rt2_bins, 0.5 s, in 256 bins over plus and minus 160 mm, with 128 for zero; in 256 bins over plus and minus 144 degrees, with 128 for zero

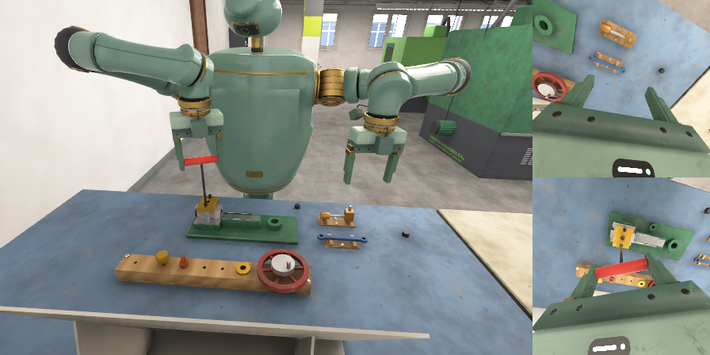R 392 -102 212, -3 -1 -100, -42 91 1, 79. L 385 299 188, 0 0 -100, -17 99 0, 90. Base. Camera 953 88 473, -88 -5 -46, -7 100 2

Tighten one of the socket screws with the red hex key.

0 130 127 127 128 128 77 93 128 128 128 128 128 128 47 128 128 128
